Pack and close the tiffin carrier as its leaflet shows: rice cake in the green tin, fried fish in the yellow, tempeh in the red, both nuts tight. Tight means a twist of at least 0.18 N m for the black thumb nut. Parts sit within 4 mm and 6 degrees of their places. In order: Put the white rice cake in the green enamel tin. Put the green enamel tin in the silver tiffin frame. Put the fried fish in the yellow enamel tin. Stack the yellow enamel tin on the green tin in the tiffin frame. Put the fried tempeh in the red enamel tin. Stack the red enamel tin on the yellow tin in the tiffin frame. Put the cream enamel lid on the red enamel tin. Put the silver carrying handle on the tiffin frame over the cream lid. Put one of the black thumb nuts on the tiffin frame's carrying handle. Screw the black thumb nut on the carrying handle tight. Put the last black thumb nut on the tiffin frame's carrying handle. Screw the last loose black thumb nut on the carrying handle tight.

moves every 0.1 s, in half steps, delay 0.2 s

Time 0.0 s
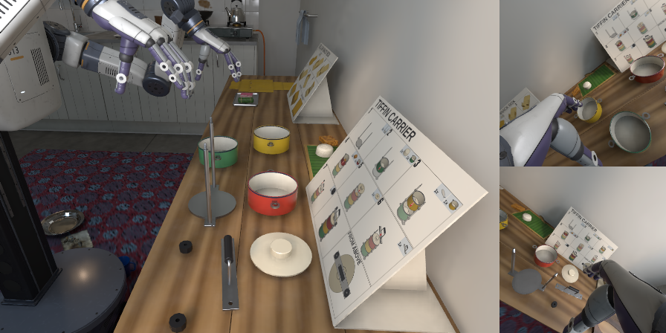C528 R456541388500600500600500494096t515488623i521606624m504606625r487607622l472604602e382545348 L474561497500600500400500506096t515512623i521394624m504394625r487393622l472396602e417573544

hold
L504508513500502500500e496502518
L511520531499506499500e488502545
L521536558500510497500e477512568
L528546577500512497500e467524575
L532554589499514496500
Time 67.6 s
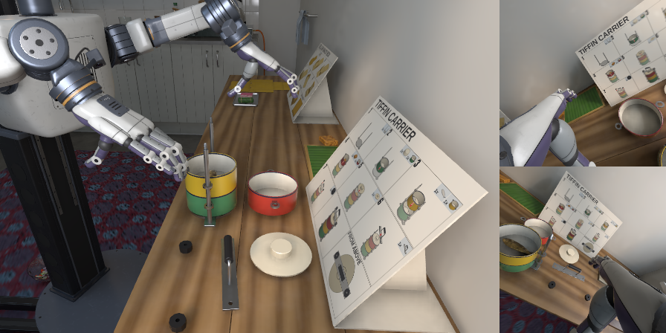C528 R450572371500600500599500487096t515465608i521627609m504629610r487629606l469624585e356535329 L508565455498600496400498495096t515534608i521372609m504371610r487371606l470376585e477516537

L583540587e483530562
L583544587497498500500e483534556
L580546584499496499500e484532547
L579548583499496499500e484532538
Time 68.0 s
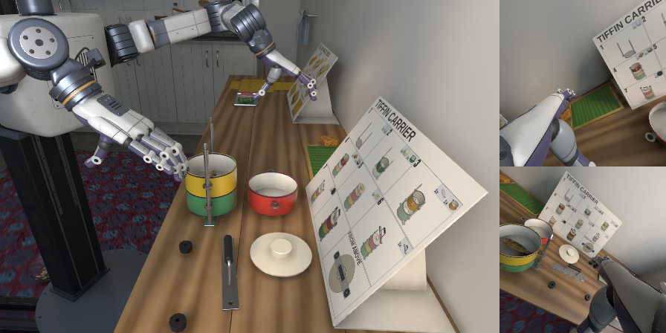C528 R450572371500600500599500487096t515465608i521627609m504629610r487629606l469624585e356535329 L524571471498600494400498493096t515534608i521372609m504371610r487371606l470376585e474522551

L577548578499496499500e487528532
L576552580497496500500e488528528
L576554580
L574558581497496500500
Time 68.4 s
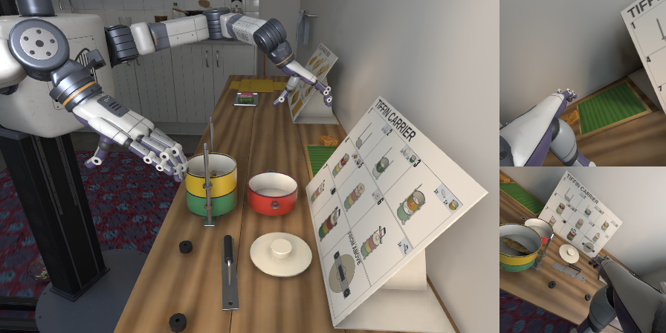C528 R450572371500600500599500487096t515465608i521627609m504629610r487629606l469624585e356536329 L539581487498600493400498491096t515534608i521372609m504371610r487371606l470376585e471528558

L574560578
L570560574497496497500
L569566573497496497500
L560564567e507524490
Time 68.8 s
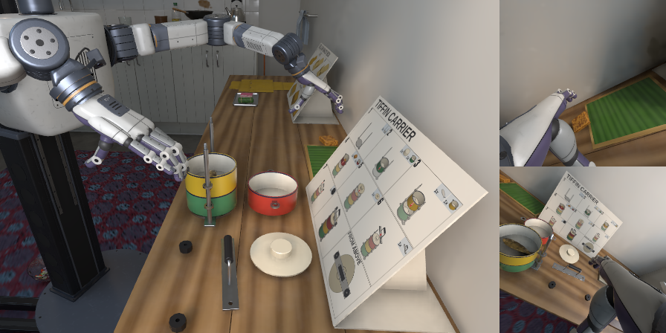C528 R450572371500600500599500487096t515465608i521627609m504629610r487629606l469624585e356535329 L553591501498600492401497489096t515534608i521372609m504371610r487371606l470376585e470533561

L551562554499498499500e510520485
L535548536499498499500
L517530517
hold
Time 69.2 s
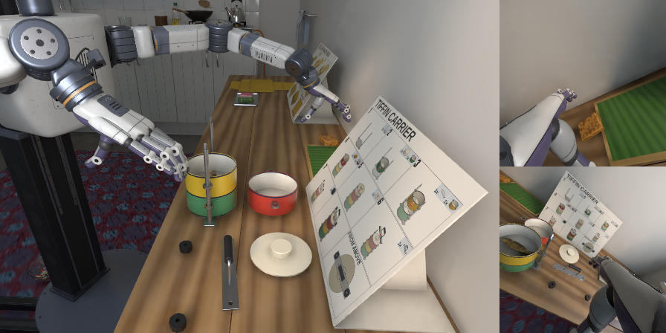C528 R450572371500600500599500487096t515465608i521627609m504629610r487629606l469624585e356536329 L564603513499600490401497487096t515534608i521372609m504371610r487371606l470376585e471538560

hold
L500500500
hold
hold
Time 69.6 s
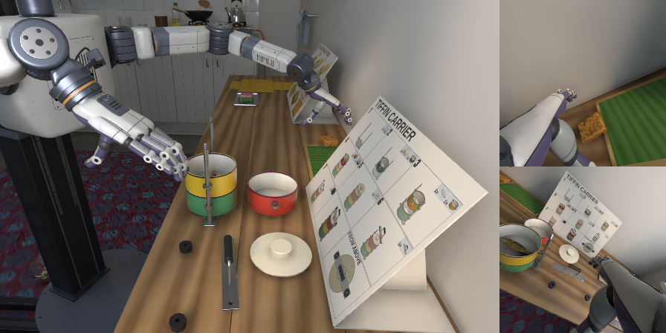C528 R450572371500600500599500487096t515465608i521627609m504629610r487629606l469624585e356536329 L565606515499599490401498487096t515534608i521372609m504371610r487371606l470376585e472540559

Li500501501m500501501
Lt500496504i498506505m500519506r500509504l500501502
Lt501489510i496513511m500558500r500545509l501518514
Lt499482512i495517512m501572479r501578486l506560517
Lt500483510i497517509m502558459r502571463l509578488
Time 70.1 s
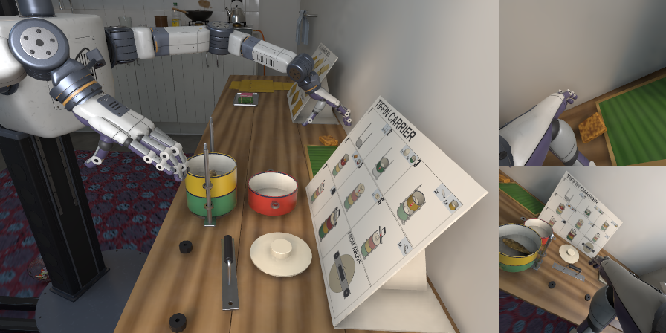C528 R450572371500600500599500487096t515465608i521627609m504629610r487629606l469624585e356536329 L566606515499599490401498487096t515532611i520376612m504385614r488379610l470378587e472540559

Lt501489506i498511505m502527467r503538457l506558459
Lm501508484r501510476l504523463
Lt500498501m500502495r501501492l501503482
Lr500500498l500499495
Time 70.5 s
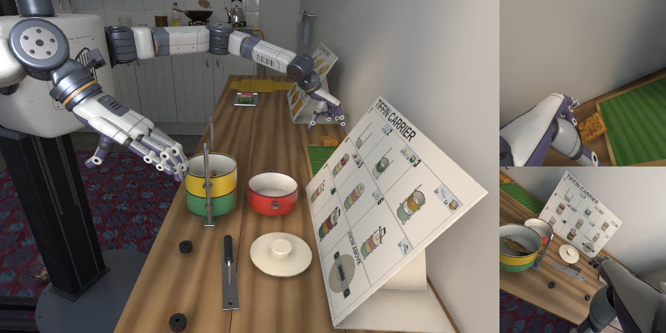C528 R450572371500600500599500487096t515465608i521627609m504629610r487629606l469624585e356536329 L566606515499599490401498487074t516514622i515394623m506456577r490459574l478461571e472540559

L504506501t499486502i500511502m500500499r500500496l500499496
L513520504r500500496
L518534504t500488501i500515501
L520542503i500511500
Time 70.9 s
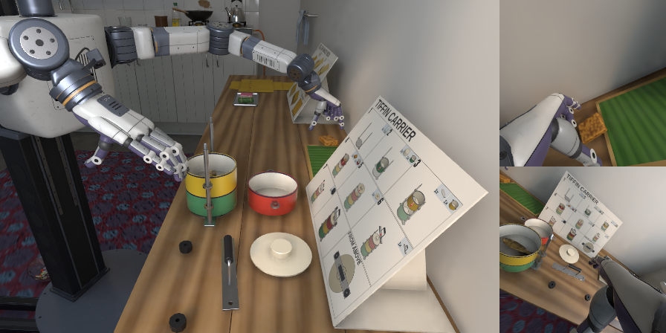C528 R450572371500600500599500487096t515465608i521627609m504629610r487629606l469624585e356536329 L566607515499599490401498487061t515505624i515402625m506457574r490460568l478461560e472540559

L516542502t500497499i500503499
L508542500t500497499i500503500
L503534500t500503500i500502500
L499520499t500497500i500509500m500500499r500500499
